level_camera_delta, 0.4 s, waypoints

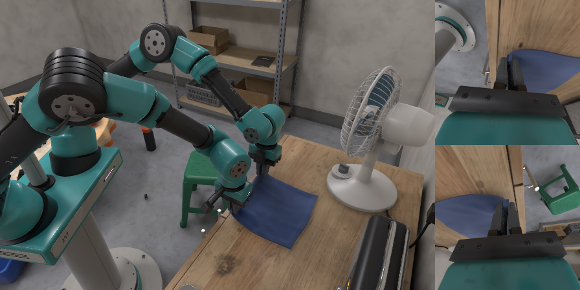R 23 661 574, 5 99 9, -82 -1 57, 8. L 123 661 721, -5 100 -8, 82 -1 -57, 7. Camera 1525, -3 60 80, 100 4 0

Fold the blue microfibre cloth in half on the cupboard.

R498457502498500498498 L497457501498500498499
